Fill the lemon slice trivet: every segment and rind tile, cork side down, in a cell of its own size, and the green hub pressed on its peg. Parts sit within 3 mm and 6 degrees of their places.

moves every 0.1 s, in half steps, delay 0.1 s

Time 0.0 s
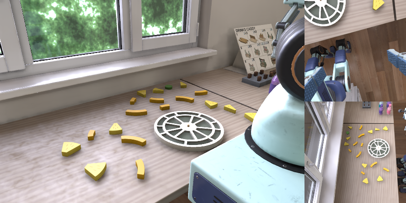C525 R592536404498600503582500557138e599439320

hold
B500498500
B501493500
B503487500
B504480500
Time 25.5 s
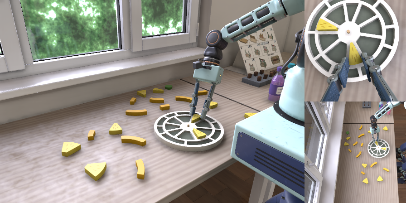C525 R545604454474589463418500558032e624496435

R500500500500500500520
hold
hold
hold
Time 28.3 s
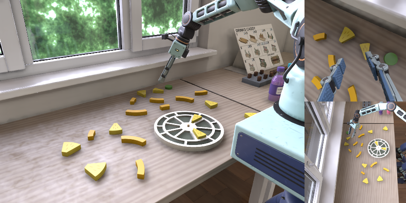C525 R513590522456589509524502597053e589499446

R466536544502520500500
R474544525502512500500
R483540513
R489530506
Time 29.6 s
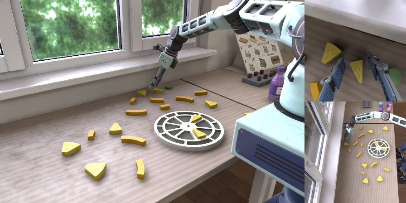C525 R503605532458589516537501593053e570516448

hold
hold
R500500500500500500475
R500500500
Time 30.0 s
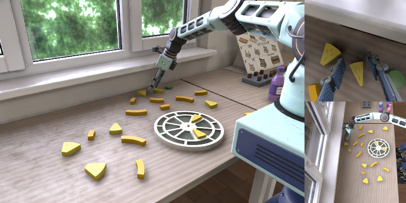C525 R503607532458589516537501593053e568516447

hold
hold
hold
hold
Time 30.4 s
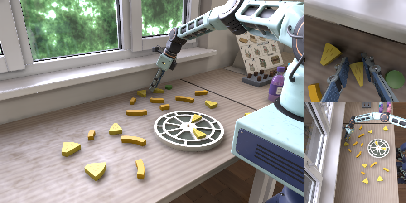C525 R503607532458589516537501593032e568516447

R500500500500500500495
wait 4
R507484495
R517464489e538462504
R525448479500496500500e559452502
R524448462500490500500
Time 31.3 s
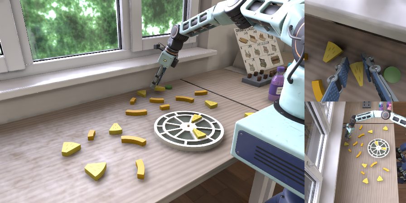C525 R505602530458589516537500593032e572511448

R521458441500486500500
R516478417498482500500
R511492408498478500500
R508496408498476500500
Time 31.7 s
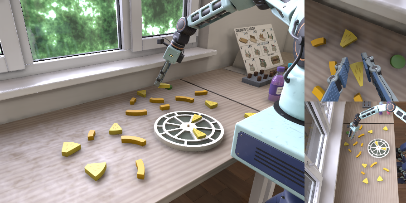C525 R510595513456589511524499597032e588494445

R506498407496474499500
R508498408496474499500
R510500408498472500500
R507498411498470502500
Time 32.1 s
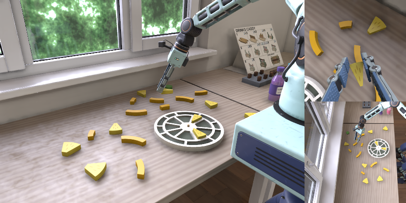C525 R511594495455589503507500600032e595488442

R505500411498470502500
R505500409498470500500
R505498409498470500500
R503498409498470500500
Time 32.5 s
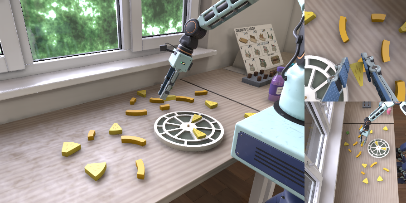C525 R513594476455589493485500599032e602484439

R505500411498472500500e510482490
R507500409498472500500
R507500409498472500500
R505500409498474500500
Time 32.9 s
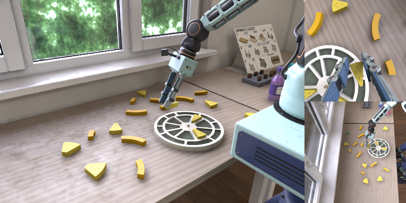C525 R514594456458589484464500593032e605479436

R505498409498476500500
R507498411498478500500
R508500416498482500500
R504504423500486500500
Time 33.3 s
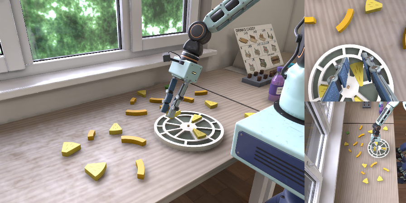C525 R515593436462589476449501586032e606476434

R502520443500490500500
R501534465498492500500
R503534484e483514513
R503526495
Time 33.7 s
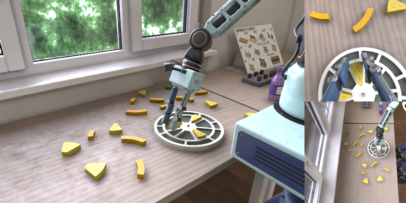C525 R516598426464589473443501582032e604475434

R500514498
R500506500
hold
hold
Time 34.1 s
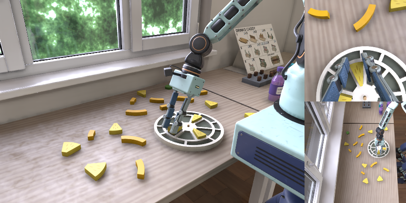C525 R516601425464589473443501582032e601476436

R502500500
R502502500502500500500
R500506500
R498508498
R500510498
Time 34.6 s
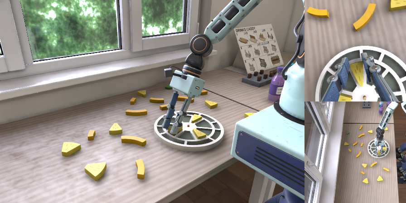C525 R516602425463589474443501582032e601476436

R502510500
R502508500
hold
R500500500
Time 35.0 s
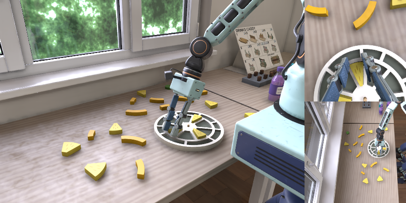C525 R517604425463589474443501582032e600477436

hold
R500500500500500500515
R500500500500500500514
hold
hold
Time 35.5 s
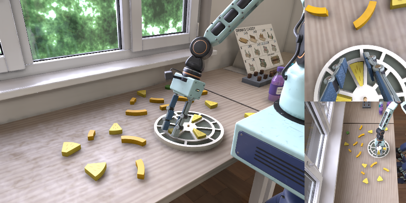C525 R517604425463589474443501582048e600477436

hold
hold
R500482500
R499462504
R496448518500510500500
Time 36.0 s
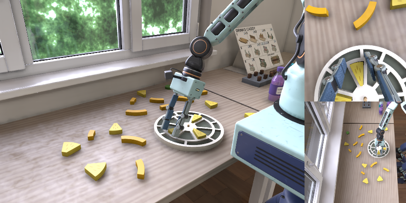C525 R517602425463589474443501582047e601476436

R490444537498520500500
R485458558498528502500
R480476573500534502505
R479490577500536502500
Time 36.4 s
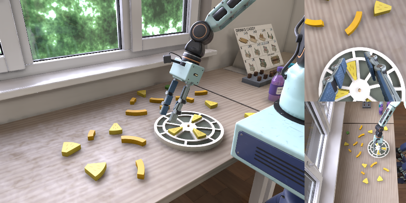C525 R515592433460589479454501589047e605471431

R480496573500538500500
R483498572500538500500
R481500568502538502500
R481500568502538502500
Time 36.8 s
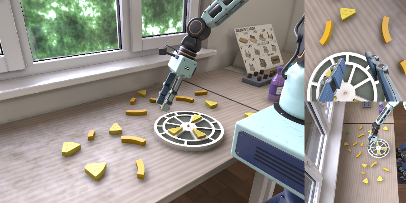C525 R510590449456589490480502598052e601470432

R482500564502538500504
R483498558502538500500
R484498556502538500500
R483498558502538500500
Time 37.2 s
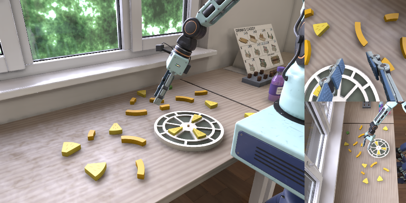C525 R506590462454589503509501600055e593467431

R482500555500538500500
R482498557502538500500e452494496
R483500558502538500504
R483502560502538500500e451502498
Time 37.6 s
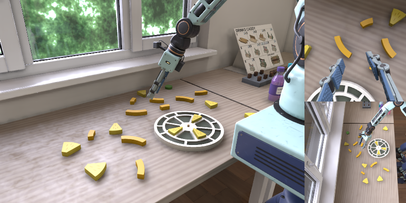C525 R502590475456588517538501593056e582465430

R483500560502538500500e460510504
R485500560500538500500e468516507
R483500562502538500506e469520510
R481500568502538500500e466526513
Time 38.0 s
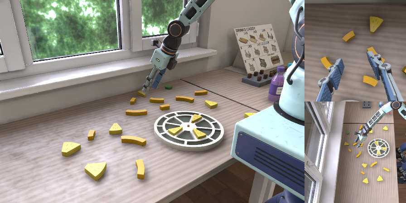C525 R499590488462588529562501578060e574468432

R481500570502538500500e466532515
R480500573502538500500e467540520
R478502575502536500500e469552522
R477514577502534500500e470568526
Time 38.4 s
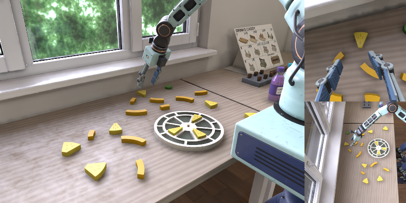C525 R494590503472588539582501557066e568475436

R478528573502530500500e469580528
R481538559502522500500e474578525
R485542542502514500500e482570519
R491538525e491556514
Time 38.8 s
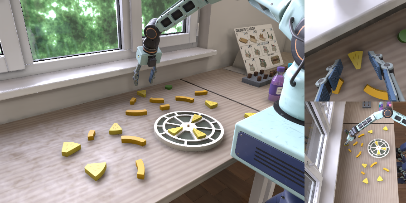C525 R489595519481588544593501538066e562492442

R495528515502502500500e500542510
R496514507
R500506502
R500500500
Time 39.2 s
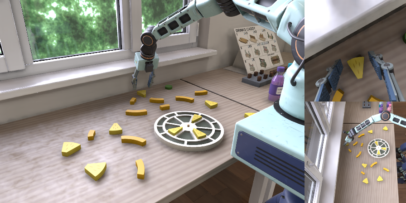C525 R488602523483588545594501534066e560502444

hold
R500502502
R497512505e503520503
R494524509e505540507
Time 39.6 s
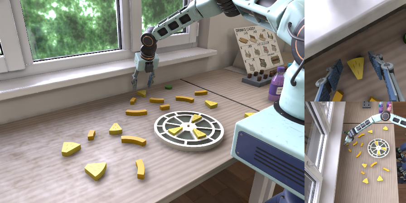C525 R488602523483588545594501535066e560502444

R494528509
R494522507502500500500
R497510503
hold
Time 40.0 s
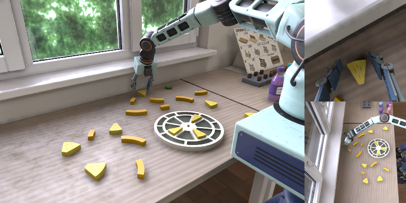C525 R487607524483587545594500535066e560509445

hold
R500500500500500502476
hold
hold
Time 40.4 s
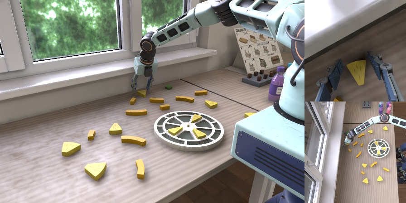C525 R487607525482587546594501535056e560509445

hold
hold
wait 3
R502484492
R505464485
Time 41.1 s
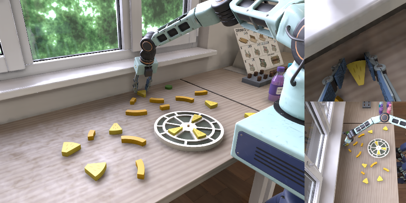C525 R487607525482587545594501535046e560509445

R511452470500496498500
R516454454498492498500e547450500
R526464438498490500500
R532476425498486500500
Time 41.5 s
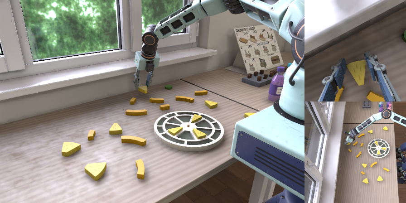C525 R489598518481587546593500537046e567499445

R537488416498484500500e568454490
R537496412498482500500e571468493
R538500410498480500500
R533500411498480500500
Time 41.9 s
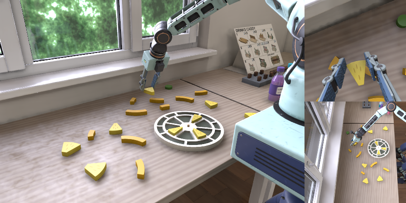C525 R498594498475587543587501550046e584485442

R534500409498480500500
R535498413498480500500
R537500416498480500500
R536502416498480500500
